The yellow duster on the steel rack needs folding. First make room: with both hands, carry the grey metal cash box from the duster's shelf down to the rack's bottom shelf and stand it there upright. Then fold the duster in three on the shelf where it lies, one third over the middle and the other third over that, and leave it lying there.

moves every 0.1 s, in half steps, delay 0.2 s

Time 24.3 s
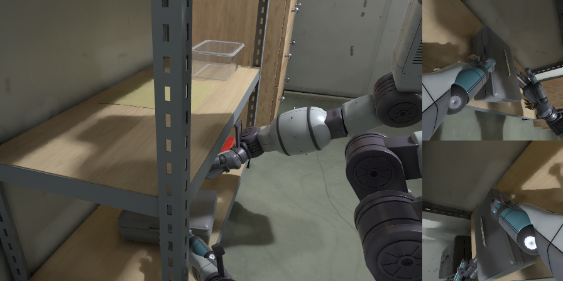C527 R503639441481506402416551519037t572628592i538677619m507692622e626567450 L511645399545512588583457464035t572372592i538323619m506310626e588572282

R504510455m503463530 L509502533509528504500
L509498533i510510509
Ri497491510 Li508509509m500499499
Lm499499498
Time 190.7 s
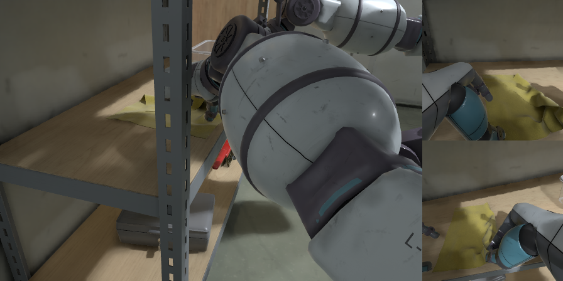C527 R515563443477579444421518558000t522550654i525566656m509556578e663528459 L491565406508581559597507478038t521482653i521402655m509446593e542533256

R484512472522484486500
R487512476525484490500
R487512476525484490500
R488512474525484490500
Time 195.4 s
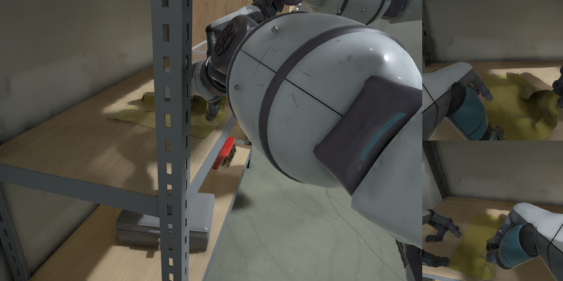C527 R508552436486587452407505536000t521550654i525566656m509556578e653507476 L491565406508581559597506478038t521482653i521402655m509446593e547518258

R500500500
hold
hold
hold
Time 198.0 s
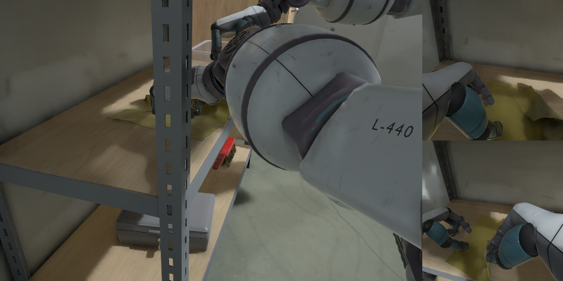C527 R511551436484586452404498529000t521550654i525566655m509556578e657502479 L482568413489577563599509507022t521472653i522413655m509446593e540519267

R507498499500494504500 L481508520503478504500t500499500i500499500
R504498500500496504500 L487504514504484502500m500500501
hold
hold
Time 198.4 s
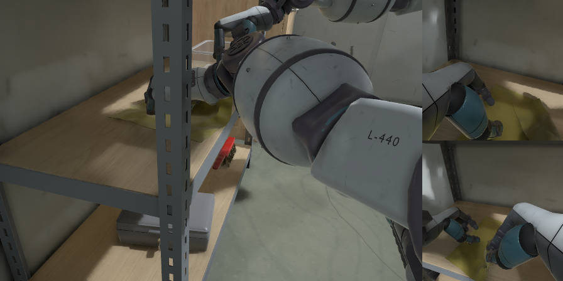C527 R512550436483586451403494525000t521550654i525566655m509556578e659498482 L477570417476574562596510525020t522471653i523414655m508446593e547526280

L498502499499498502500
hold
hold
L505500504502504501500
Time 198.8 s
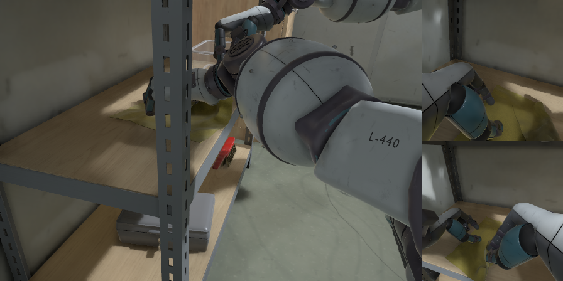C527 R512550436482586451403494525000t521550654i525566655m509556578e659498482 L477570418475574562596511526020t522471653i523414655m509446593e548526281

L511504510506508501500
L519508516511514501500
L525510521514518502500e499496484
L525510526516518503500e499496488
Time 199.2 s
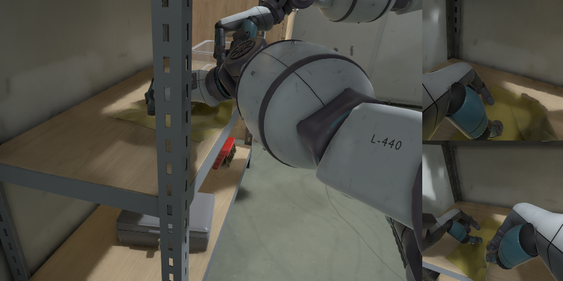C527 R512550436482586451403494525000t521550654i525566655m509556578e659498482 L479571420478572566597510522020t522471653i523414655m509446593e549526280

L524508529514516502500
L518506531511512501500
L512504530
L508504530
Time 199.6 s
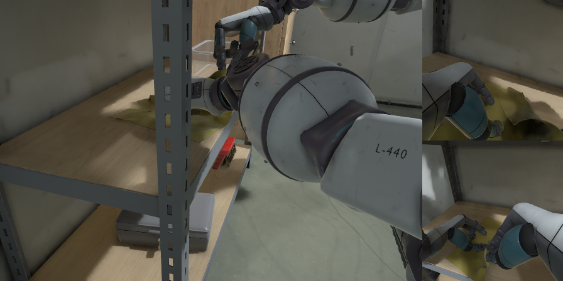C527 R512550436482586451403494525000t521550654i525566655m509556578e659498482 L483572425484565574599511513020t522471653i523414655m509446593e548526279

L504504529
L499502526e494504526
L490500522500498500500e492502525
L481500517499496502500e494502526
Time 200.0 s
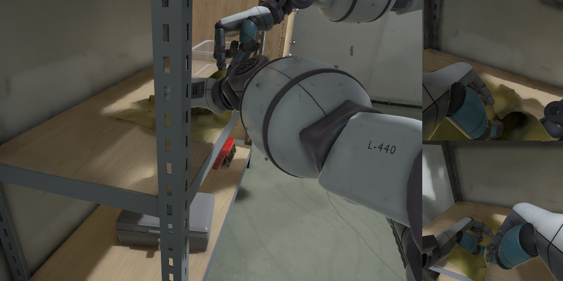C527 R512550436482586451403494525000t521550654i525566655m509556578e659498482 L485573432485564575599510511020t522471653i523414655m509446593e549527285

L476500517501494503500e496502527
L475500515501494503500
L476500513502494501500
L481498511
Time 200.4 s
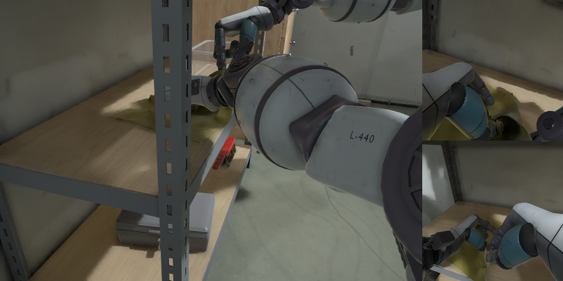C527 R512550436482586451403494525000t521550654i525566655m509556578e659498482 L481573435482564575598512514020t522471653i523414655m509446593e548528289

L488500507500496500500
L492502503
L497500501
hold
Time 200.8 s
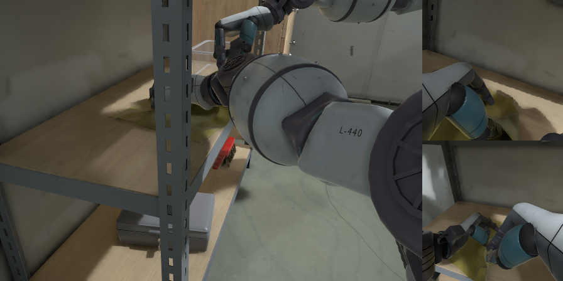C527 R512550436482586451403494525000t521550654i525566655m509556578e659498482 L477573437479563575598512517020t522471653i523414655m509446593e548528292

hold
L496500498t500498500i500502500
L490500497499498502500t500499500i500501500
L482500496499496502500t500494499i501506499m500500498
L477500493500496500500t500498500i500502500m500499500
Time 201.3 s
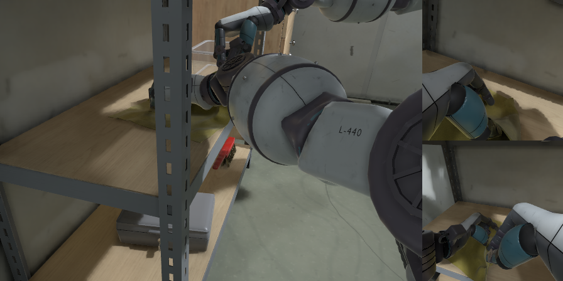C527 R512550436482586451403494525000t521550654i525566655m509556578e659498482 L476573437479563575598512518019t522470653i523415655m509446593e548528293

L473502491502494501500t500497499i500504499m500500499e490498502
L473502491502494501500t499502501i499499501m500500501e490498502
L475502492500494500500t500499500i500501500
L475500492500494500500t500495499i501505499m500500498
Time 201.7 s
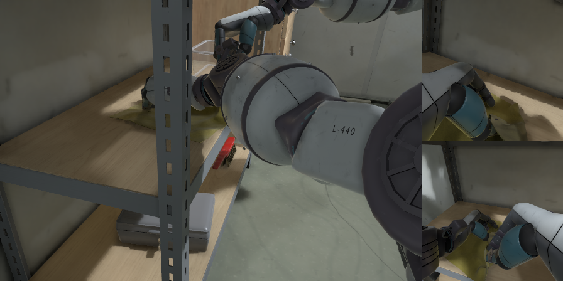C527 R512550436482586451403494525000t521550654i525566655m509556578e659498482 L471573435475563574597513522014t522467653i523418654m509446592e547528294

L480500495t500499500i500499500m500500501
L487500496t500501501m500500501
L490500497500498500500
hold
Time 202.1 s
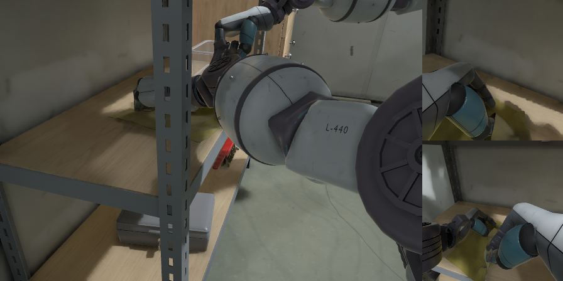C527 R512550436482586451403494525000t521550654i525566655m509556578e659498482 L467573434474563573596513524012t522465653i523419654m509446592e546528294

hold
hold
Lt500495500i500503500
L497500501501500498500t500497499i500502499
L494500504502500496500t500492498i501506498m500500498
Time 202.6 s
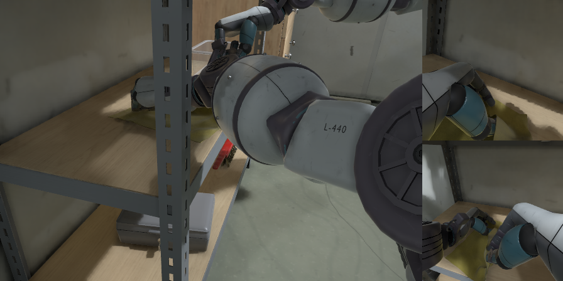C527 R512550436482586451403494525000t521550654i525566655m509556578e659498482 L466573433473563573596512525015t522467654i523417655m509446593e546528294

L491500505501500494500t500498500i500502500m499500500
L494502504t500498500m500500499
Lt500495499i500504499m500500497
L502502501501500498500t501487497i502512497m500500496
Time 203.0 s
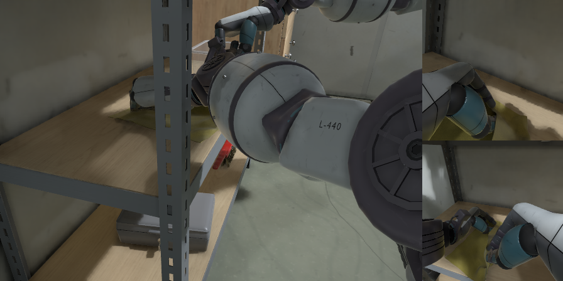C527 R512550436482586451403494525000t521550654i525566655m509556578e659498482 L465573434475563574596509525007t522461653i523421654m508446592e545527295

L506500501t501488497i502512497m500500496
L510500503502500496500m500500496
L510500503t500495499i500504499m500500496
L506502501i500504499m500500496
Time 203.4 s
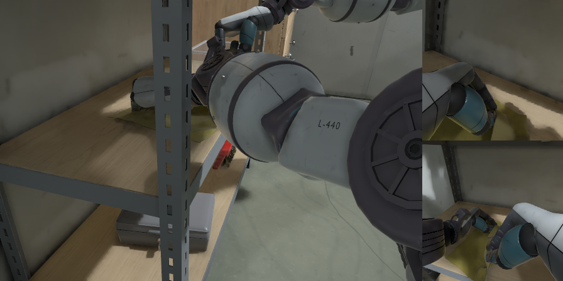C527 R512550436482586451403494525000t521550654i525566655m509556578e659498482 L466573434476563574597508525000t523451651i525431652m508446587e545528295

Lt500495499i501505499m500500496
Lt500494498m500500496
Li501506498m500500496
Li501507498m500499497
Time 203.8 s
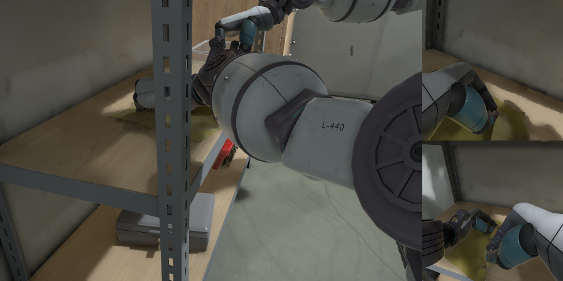C527 R512550436482586451403494525000t521550654i525566655m509556578e659498482 L466574434476563574597507525000t522450651i525431653m509445582e546528295

Lt501494498m500499498
Li501506498
hold
Li501506498
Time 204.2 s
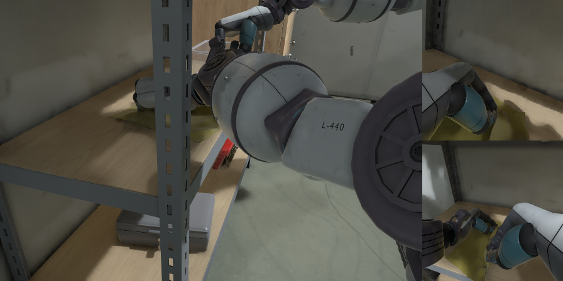C527 R512550436482586451403494525000t521550654i525566655m509556578e659498482 L466574434476563574597507525000t522450651i525432653m509445579e546528295

hold
hold
R501500503 L497496505t501494498
R502502505 L497490510503498499500
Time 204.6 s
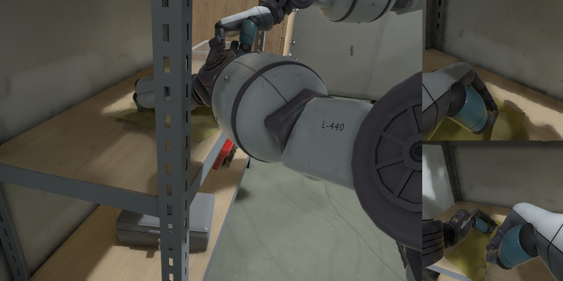C527 R512550436482586451403494525000t521550654i525566655m509556578e659498482 L466574434476563574597507525000t522449651i525432653m509444579e546528295

R502506510 L494482517504496500500e498500514
R503508512501500498500 L494478522506496501500e498500519
R503508512499502497500 L490474526508496502500e498500523
R502506514 L492476530508498502500
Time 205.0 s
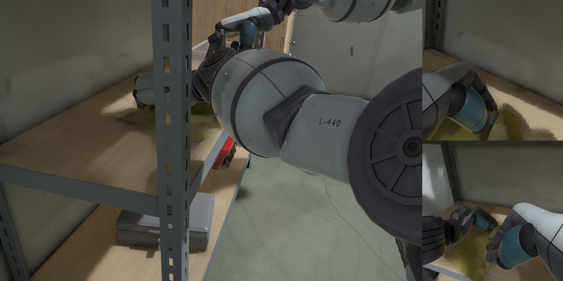C527 R512551437482586451403494525000t521550654i525566655m509556578e659498483 L465571437475561575596507527000t522449651i525432653m509444579e546528297

R502508519 L491474531506500505500
R502508528500502500500 L492476534503502508500
R503508535498504499500 L493478541501506512500
R503508539498504499500 L495478547498510514500e480492528
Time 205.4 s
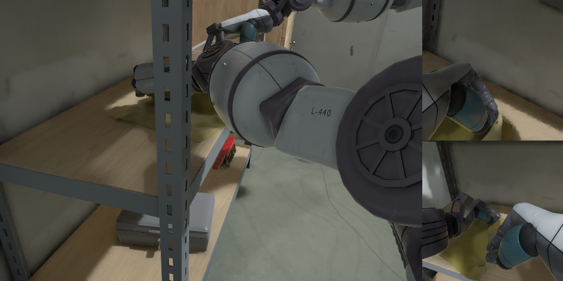C527 R513553441483586451403495526000t521550654i525566655m509556578e659496485 L464566443473557578596508528000t522449651i525432653m509444579e545528302

R503508544498504499500 L499480548496514518500e474490527
R502508546498504499500 L499480548496514518500e474490527
R503508544498504499500 L499482548496514518500
R503506544 L498482546497514516500
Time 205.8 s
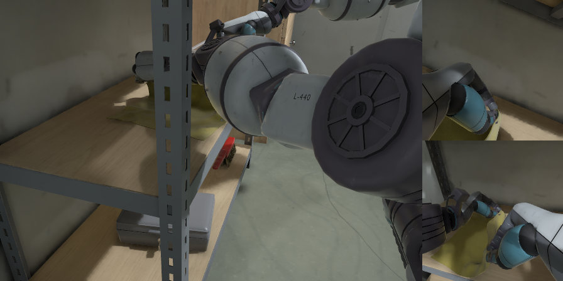C527 R514554450482585450404497529000t521550654i525566655m509556578e660491489 L463561454473555579596520519000t521449651i525432653m509444579e541526309

R501506534501504498500 L499486535496510513500
R500504522 L498490523497506510500
R502502510 L499494511500504504500
R500500504500500500500
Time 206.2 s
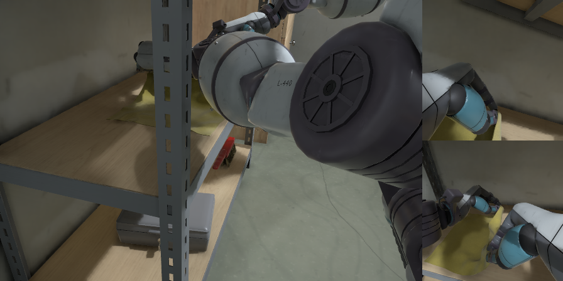C527 R514556457482585451405497531000t521550654i525566655m509556578e660487492 L462558462473555579595530511000t521449651i525432653m509444579e538525314

R500500500
L500500500
hold
hold
R502502496
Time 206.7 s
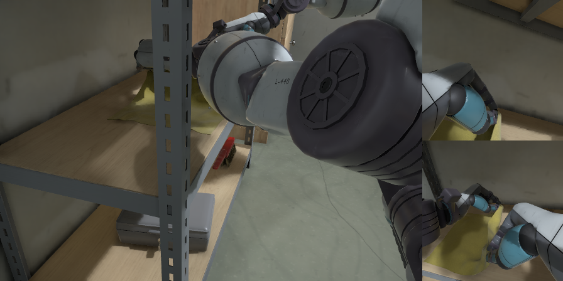C527 R514556458482585451405497531000t521550654i525566655m509556578e660487493 L462558462474555579595530511000t521449651i525432653m509444579e537525314

R502504492498504499500 L500502500
R502508486497508501500 L498504499499500502500
R503512479497510501500 L498506499
R502514472496510498500 L497506496499500502500
R499514470496510498500 L495508491497498501500
